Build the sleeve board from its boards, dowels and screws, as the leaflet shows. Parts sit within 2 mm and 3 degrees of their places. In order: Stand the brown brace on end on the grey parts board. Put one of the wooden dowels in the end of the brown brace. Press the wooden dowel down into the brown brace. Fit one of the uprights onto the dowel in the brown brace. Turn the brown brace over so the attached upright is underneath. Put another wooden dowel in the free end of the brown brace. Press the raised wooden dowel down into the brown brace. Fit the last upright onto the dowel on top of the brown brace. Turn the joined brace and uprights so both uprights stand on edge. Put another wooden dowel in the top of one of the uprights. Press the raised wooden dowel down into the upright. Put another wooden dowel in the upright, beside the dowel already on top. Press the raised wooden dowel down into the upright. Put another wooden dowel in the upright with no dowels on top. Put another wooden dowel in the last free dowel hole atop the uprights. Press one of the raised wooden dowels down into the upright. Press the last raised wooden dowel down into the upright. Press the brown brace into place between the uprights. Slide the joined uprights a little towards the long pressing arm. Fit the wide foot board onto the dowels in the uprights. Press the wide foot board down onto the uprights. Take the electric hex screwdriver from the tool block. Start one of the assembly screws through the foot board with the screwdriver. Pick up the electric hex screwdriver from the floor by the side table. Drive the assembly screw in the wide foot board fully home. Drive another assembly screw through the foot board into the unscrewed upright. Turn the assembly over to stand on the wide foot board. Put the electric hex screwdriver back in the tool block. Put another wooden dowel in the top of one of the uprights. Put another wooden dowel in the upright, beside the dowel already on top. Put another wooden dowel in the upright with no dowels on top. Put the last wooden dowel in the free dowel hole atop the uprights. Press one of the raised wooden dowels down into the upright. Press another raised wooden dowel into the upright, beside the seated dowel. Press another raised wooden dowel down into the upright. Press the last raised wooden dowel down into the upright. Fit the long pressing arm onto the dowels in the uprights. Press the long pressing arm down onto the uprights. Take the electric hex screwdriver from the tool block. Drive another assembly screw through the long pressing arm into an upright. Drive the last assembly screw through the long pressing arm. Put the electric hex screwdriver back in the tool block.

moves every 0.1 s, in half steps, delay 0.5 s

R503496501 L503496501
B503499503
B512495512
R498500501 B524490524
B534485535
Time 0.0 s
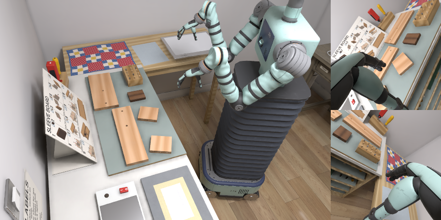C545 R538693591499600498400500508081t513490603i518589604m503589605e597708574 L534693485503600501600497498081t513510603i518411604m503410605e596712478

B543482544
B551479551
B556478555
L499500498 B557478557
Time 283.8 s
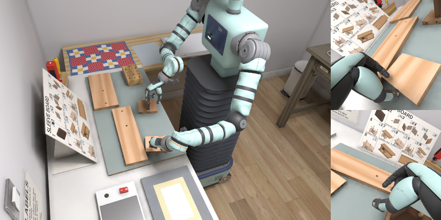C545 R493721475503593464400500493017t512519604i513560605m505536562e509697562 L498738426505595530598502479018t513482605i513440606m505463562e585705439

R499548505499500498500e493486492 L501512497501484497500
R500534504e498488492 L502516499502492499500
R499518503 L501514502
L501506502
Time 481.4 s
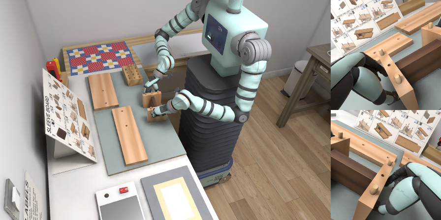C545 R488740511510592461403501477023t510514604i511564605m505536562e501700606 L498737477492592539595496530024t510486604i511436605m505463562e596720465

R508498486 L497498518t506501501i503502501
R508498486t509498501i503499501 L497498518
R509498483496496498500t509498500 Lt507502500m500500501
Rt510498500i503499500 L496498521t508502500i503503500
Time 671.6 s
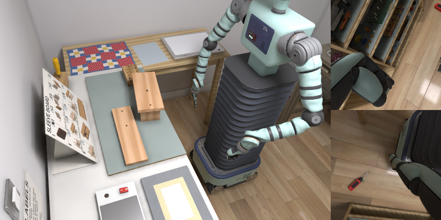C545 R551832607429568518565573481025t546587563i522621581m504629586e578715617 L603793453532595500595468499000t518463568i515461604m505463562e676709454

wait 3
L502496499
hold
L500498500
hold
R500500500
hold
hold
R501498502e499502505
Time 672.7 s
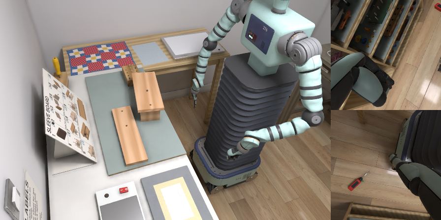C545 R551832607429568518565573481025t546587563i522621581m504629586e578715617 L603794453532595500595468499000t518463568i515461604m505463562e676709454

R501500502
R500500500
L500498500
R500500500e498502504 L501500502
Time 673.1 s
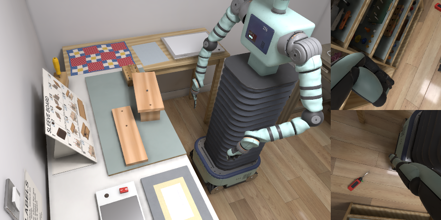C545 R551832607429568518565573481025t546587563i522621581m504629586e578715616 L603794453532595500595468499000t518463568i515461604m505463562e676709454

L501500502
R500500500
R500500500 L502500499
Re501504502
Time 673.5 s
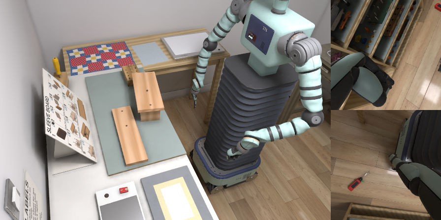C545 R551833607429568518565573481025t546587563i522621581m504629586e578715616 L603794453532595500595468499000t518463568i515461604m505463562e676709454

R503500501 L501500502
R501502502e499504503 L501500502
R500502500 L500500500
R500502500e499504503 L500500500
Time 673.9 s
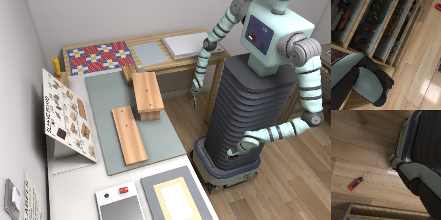C545 R551833607429568518565573481025t546587563i522621581m504629586e578716616 L603794453532595500595468499000t518463568i515461604m505463562e676710454

R500500500 L500500500
R500502500 L501502502
R500502500e498504501 L501502502
L500502500
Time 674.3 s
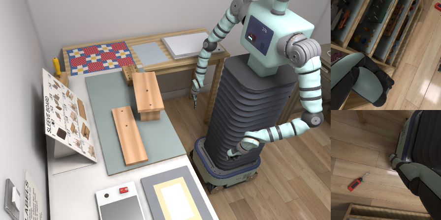C545 R551834607429568518565573481025t546587563i522621581m504629586e578717617 L603795453532595500595468499000t518463568i515461604m505463562e676711454

R500502500 L500502500
R500502500e499504503
R501502502 L501502502
R501502502 L501502502
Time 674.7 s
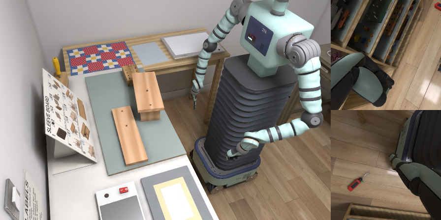C545 R551835607429568518565573481025t546587563i522621581m504629586e578718617 L603796453532595500595468499000t518463568i515461604m505463562e676712454

R500502500e499504503 L500502500e498500492
R500504500 L500504500
R500504500e498506504 L500502500
R500502500 L500500500
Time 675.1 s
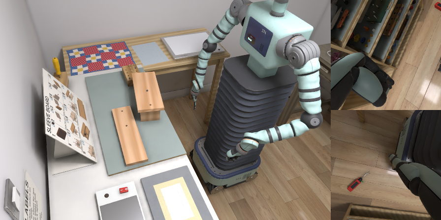C545 R551836607429568518565573481025t546587563i522621581m504629586e578719617 L603797453532595500595468499000t518463568i515461604m505463562e676713453

R501504502e499506503 L501502502
R501502502 L501502502
R501504502e498506504 L502504499
R500502500 L500504500
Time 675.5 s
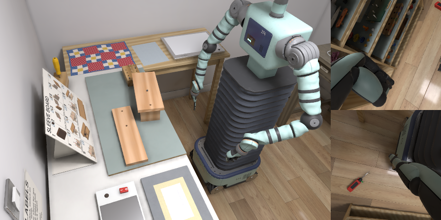C545 R551837607429568518565573481025t546587563i522621581m504629586e578720617 L603798453532595500595468499000t518463568i515461604m505463562e676713452

R500504500e499506503 L500504500
R500504500 L500502500
R501504502e499508503 L501504502
R501504502 L501504502
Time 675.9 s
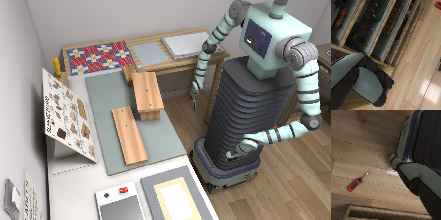C545 R551838607429568518565573481025t546587563i522621581m504629586e578721618 L603799453532595500595468499000t518463568i515461604m505463562e676715452

R500506500e498508504 L501504502e500506496
R500504500 L500502500
R500504500e498508504 L500504500
R500504500e499506505 L500504500
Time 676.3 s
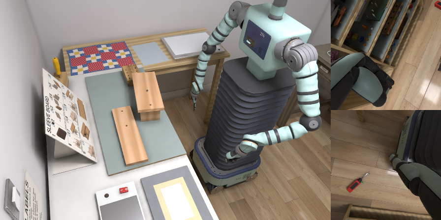C545 R551840607429568518565573481025t546587563i522621581m504629586e578722618 L603801453532595500595468499000t518463568i515461604m505463562e676716452

R501506502 L501506502
R501504502e499506503 L501504502e500506500
R502504499e498508504 L501504502
R500506500 L502506499
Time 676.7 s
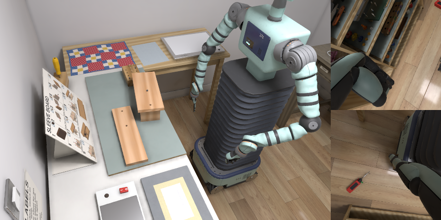C545 R551841607429568518565573481025t546587563i522621581m504629586e578724618 L603802453532595500595468499000t518463568i515461604m505463562e676717452

R498506501e498508501 L502504499e501506497
R501506502 L501504502
R503506501e499510505 L501506502e499510498
R500504500 L500506500
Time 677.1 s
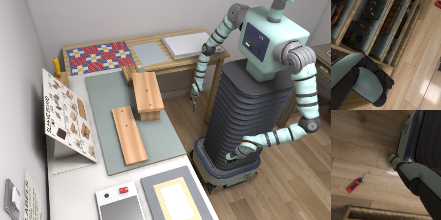C545 R551843607429568518565573481025t546587563i522621581m504629586e577726619 L603804453532595500595468499000t518463568i515461604m505463562e676719452

R500506500e498510504 L500506500e499510498
R500506500e496508505 L500504500
R501508502 L501506502
R500506500e499508503 L501506502e499508498
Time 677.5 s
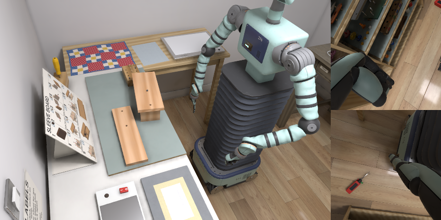C545 R551845607429568518565573481025t546587563i522621581m504629586e577728619 L603806453532595500595468499000t518463568i515461604m505463562e676720451

R502506499 L501506502
R500506500e498510504 L500506500e501510497
R500504500e497508506 L500506500
R503508501e498510504 L501506502
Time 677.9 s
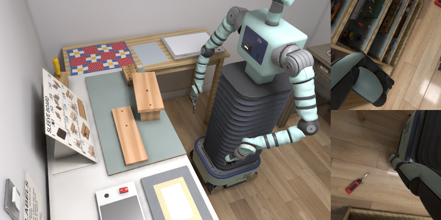C545 R551847607429568518565573481025t546587563i522621581m504629586e577730619 L603808453532595500595468499000t518463568i515461604m505463562e676722451

R501508502e499510503 L502506499
R500506500 L502506499
R500506500e498508501 L501506502e499508498
R501506502e498510504 L501506502
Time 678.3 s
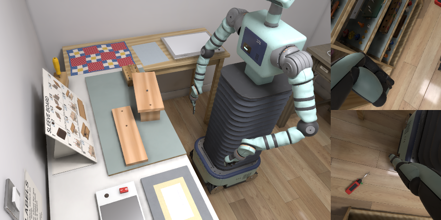C545 R551849607429568518565573481025t546587563i522621581m504629586e577732619 L603810453532595500595468499000t518463568i515461604m505463562e675724451

R501508502e497512506 L500508500
R500508500 L500506500
R500508500e498510501 L501506502e499510498
R500506500 L501506502
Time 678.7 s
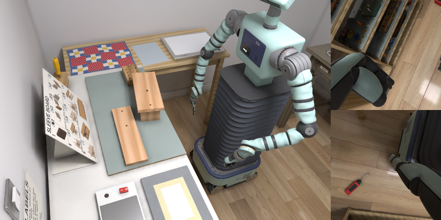C545 R551851607429568518565573481025t546587563i522621581m504629586e577734619 L603812453532595500595468499000t518463568i515461604m505463562e675726450

R500508500e497510506 L501508502e499510498
R500506500 L500506500
R501508502e499512505 L502508499e500512500
R501506502e497510506 L502506499
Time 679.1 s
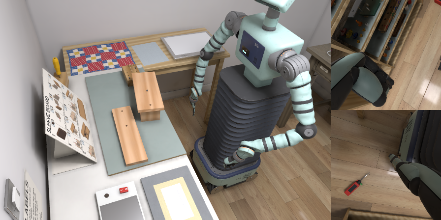C545 R551853607429568518565573481025t546587563i522621581m504629586e576736620 L603814453532595500595468499000t518463568i515461604m505463562e675728450

R503508501e498512504 L501508502
R500508500e498510501 L501508502
R500508500e498512501 L501508502
R500508500e499512503 L500508500
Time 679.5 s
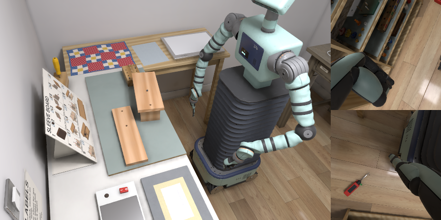C545 R551855607429568518565573481025t546587563i522621581m504629586e576738620 L603816453532595500595468499000t518463568i515461604m505463562e675730450

R501508502e499510503 L502508499
R501508502e498510501 L503506501
R500508500e498510501 L501506502
R500508500e499512503 L500508500
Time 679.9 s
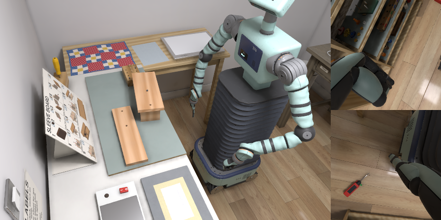C545 R551858607429568518565573481025t546587563i522621581m504629586e575741621 L603818453532595500595468499000t518463568i515461604m505463562e675733450

R501508502e498512504 L500508500
R501508502e498510504 L501508502
R502508499e498512501 L501508502
R502508499e498512501 L500508500
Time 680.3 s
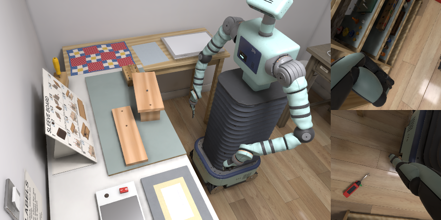C545 R551860607429568518565573481025t546587563i522621581m504629586e575743621 L603821453532595500595468499000t518463568i515461604m505463562e675735450

R500508500e498512501 L502508499
R501508502e499512503 L503508501
R501508502e499512503 L501508502
R500508500e498512501 L501508502e498508492
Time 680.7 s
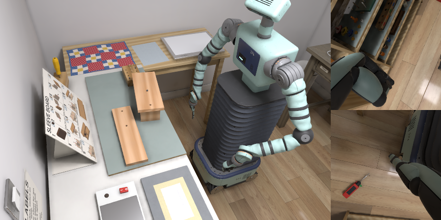C545 R551862607429568518565573481025t546587563i522621581m504629586e575746622 L603823453532595500595468499000t518463568i515461604m505463562e675737450

R500508500e497512502 L500508500
R502508499e498512504 L500508500
R502510499 L501508502
R501510502e498512501 L503508501e499510498
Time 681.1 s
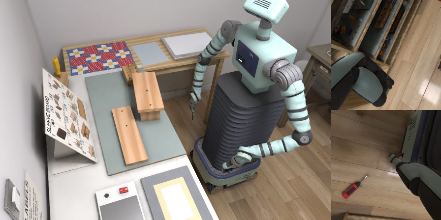C545 R551865607429568518565573481025t546587563i522621581m504629586e574748623 L603826453532595500595468499000t518463568i515461604m505463562e675740450

R501508502e497512506 L503508501
R500508500e497512506 L501508502
R500508500e498510504 L500506500
R501508502 L500508500
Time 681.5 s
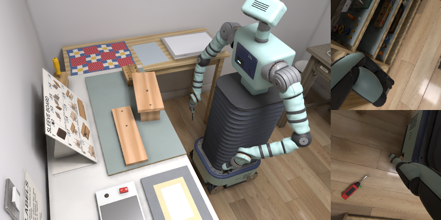C545 R551868607429568518565573481025t546587563i522621581m504629586e574751622 L603828453532595500595468499000t518463568i515461604m505463562e675741448

R501508502e499512503 L501508502e499510498
R500508500e498512504 L503508501
R500510500e496514505 L503510501
R500508500 L500508500
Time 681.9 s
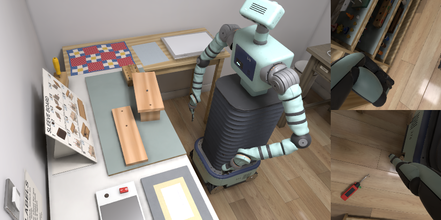C545 R551870607429568518566573481025t546587563i522621581m504629586e573753623 L603831453532595500595468499000t518463568i515461604m505463562e675744448

R503508501e498512501 L500508500e499510498
R503508501e498512504 L503508501
R501510502e498514504 L503510501
R500508500e498512504 L500508500
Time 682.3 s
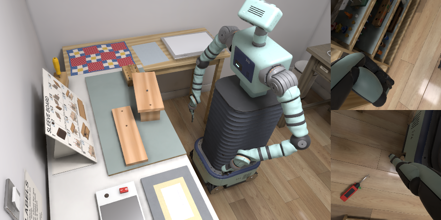C545 R551872607429568518565573481025t546587563i522621581m504629586e573756624 L603833453532595500595468499000t518463568i515461604m505463562e675746448

R500508500 L500508500
R500508500e498512501 L501508502e499510498
R500508500e498514504 L501508502
R501510502e497514506 L501508502
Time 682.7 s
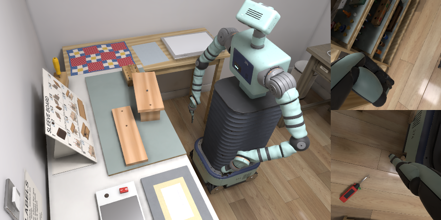C545 R551875607429568518565573481025t546587563i522621581m504629586e572758625 L603836453532595500595468499000t518463568i515461604m505463562e675748447

R501508502 L500508500
R502508499e498512501 L502510499e499510498
R502508499 L503508501
R501510502e498514504 L501508502e499512498
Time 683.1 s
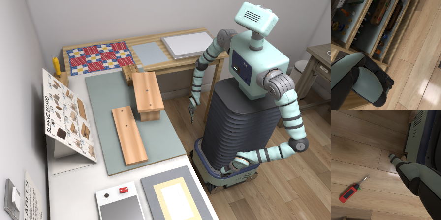C545 R551877607429568518566573481025t546587563i522621581m504629586e572761625 L603838453532595500595468499000t518463568i515461604m505463562e675751447

R500508500e497512506 L501508502
R500508500 L501508502
R500508500e497510502 L500506500e498510497
R503508501 L501508502
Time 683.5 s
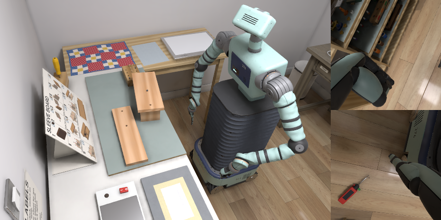C545 R551880607429568518565573481025t546587563i522621581m504629586e572764625 L603840453532595500595468499000t518463568i515461604m505463562e675753447

R501508502e498512504 L501508502e499512498
R500508500e498512504 L500508500
R502510499 L502510499
R498506501e498510504 L502506499e499510498
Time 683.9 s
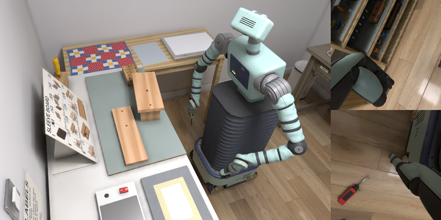C545 R551882607429568518565573481025t546587563i522621581m504629586e571766626 L603843453532595500595468499000t518463568i515461604m505463562e674755446

R501506502 L501506502
R501510502e496514505 L501508502e499512498
R500508500 L500508500
R502508499e497512506 L500508500e498512497
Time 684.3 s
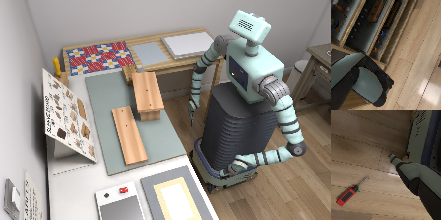C545 R551884607429568518566573481025t546587563i522621581m504629586e571769626 L603845453532595500595468499000t518463568i515461604m505463562e674757446

R500506500 L500506500
R501508502e498512504 L503508501e499510498
R500506500 L503506501
R503508501e498512504 L503508501e499510498
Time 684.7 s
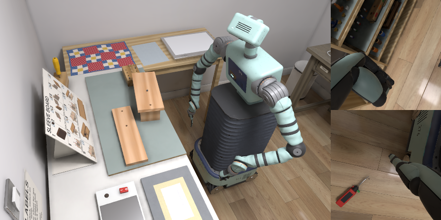C545 R551887607429568518566573481025t546587563i522621581m504629586e570771627 L603847453532595500595468499000t518463568i515461604m505463562e674760446

R500508500 L500506500
R500508500e498512504 L500508500e498512497
R500506500 L500506500
R503508501e497512506 L501506502e499512498
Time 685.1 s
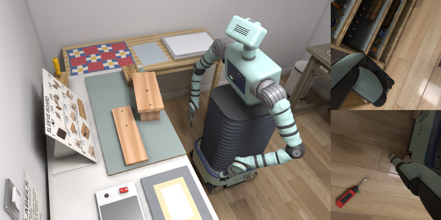C545 R551889607429568518565573481025t546587563i522621581m504629586e570773628 L603849453532595500595468499000t518463568i515461604m505463562e674761445

R501506502 L501506502
R501506502e498510504 L501508502e499510498
R500506500 L500506500
R502508499e498512504 L503506501e499510498
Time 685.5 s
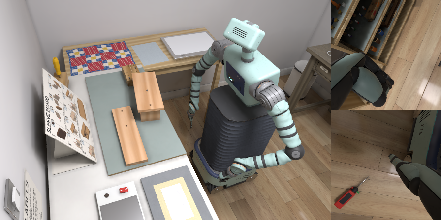C545 R551891607429568518566573481025t546587563i522621581m504629586e570776628 L603852453532595500595468499000t518463568i515461604m505463562e674763445

R500506500 L503506501
R500506500e496510505 L500506500e499510498
R500504500 L500504500
R501506502e498510504 L501506502e498510497
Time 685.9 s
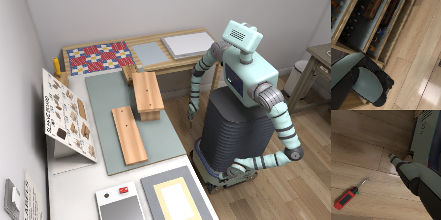C545 R551893607429568518566573481025t546587563i522621581m504629586e569778629 L603854453532595500595468499000t518463568i515461604m505463562e674765445

R501506502 L500506500
R502508499e498512504 L500506500e499510498
R500506500 L501504502
R501506502e498510504 L501506502
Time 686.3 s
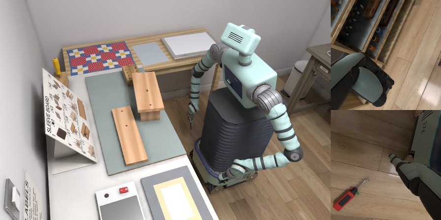C545 R551895607429568518565573481025t546587563i522621581m504629586e569780629 L603855453532595500595468499000t518463568i515461604m505463562e674767445

R500504500 L500504500
R500504500e499510503 L502506499e498508497
R500504500 L502506499
R503506501e497510502 L501506502e499510498
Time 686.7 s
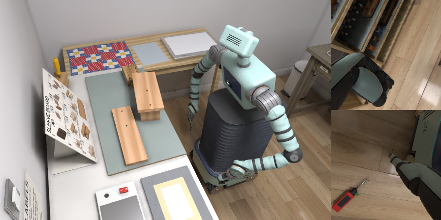C545 R551897607429568518566573481025t546587563i522621581m504629586e568782630 L603857453532595500595468499000t518463568i515461604m505463562e674769444

R501504502 L501504502
R500506500e497510502 L500504500
R500504500 L500502500
R502504499 L501504502
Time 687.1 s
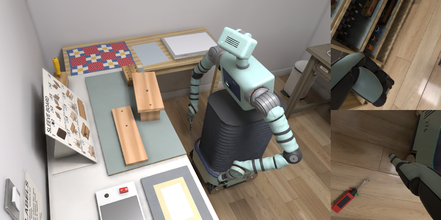C545 R551898607429568518565573481025t546587563i522621581m504629586e568784631 L603859453532595500595468499000t518463568i515461604m505463562e674770444

R500504500e499508503 L501504502e499508498
R503506501 L503506501
R500504500 L500504500
R498502501e497506502 L500502500e498506497
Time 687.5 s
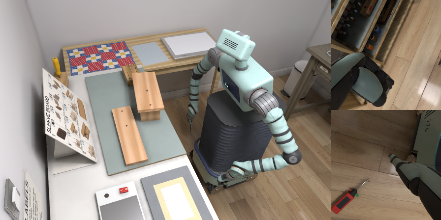C545 R551900607429568518565573481025t546587563i522621581m504629586e568786631 L603861453532595500595468499000t518463568i515461604m505463562e674772444

R503504501 L503504501
R500504500 L500504500
R500502500e497506502 L500502500e499506498
R503504501 L503504501
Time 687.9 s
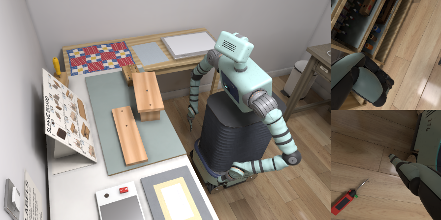C545 R551901607429568518565573481025t546587563i522621581m504629586e568787631 L603862453532595500595468499000t518463568i515461604m505463562e674773444

R500504500 L502504499
R498502501e499506503 L500502500e499506498
R501502502 L501502502
R501502502 L501502502
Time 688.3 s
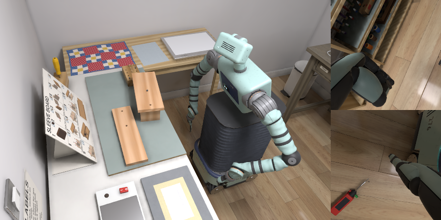C545 R552903607429568518566573481025t546587563i522621581m504629586e567789632 L603864453532595500595468499000t518463568i515461604m505463562e674774443

R500502500e498506501 L500502500e499506498
R502504499
L500502500
R500500500
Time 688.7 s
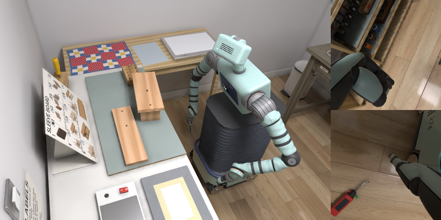C545 R551904607429568518565573481025t546587563i522621581m504629586e567790632 L603864453532595500595468499000t518463568i515461604m505463562e674776443

R503502501e499508503 L503502501e499506498
R501502502 L503502501
R500502500 L500502500
R500500500 L500500500
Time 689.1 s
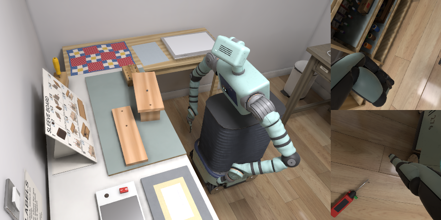C545 R551904607429568518565573481025t546587563i522621581m504629586e567791632 L603865453532595500595468499000t518463568i515461604m505463562e673777443

R502502499e498506501 Le498504497
L501500502
R500500500 L500502500
R499500503
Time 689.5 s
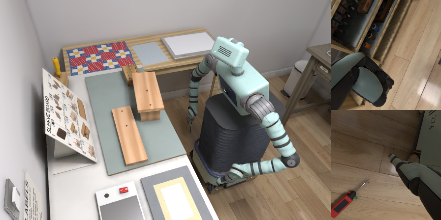C545 R551905607429568518565573481025t546587563i522621581m504629586e567792633 L603866453532595500595468499000t518463568i515461604m505463562e673777443

R501502502 L503500501
hold
R502500499e499506505 L500500500e499506498
L500502500
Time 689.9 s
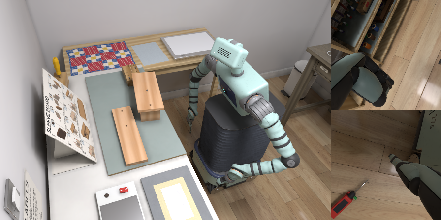C545 R551906607429568518565573481025t546587563i522621581m504629586e567793633 L603867453532595500595468499000t518463568i515461604m505463562e673778442

R500500500
hold
hold
R501500502 L501500502
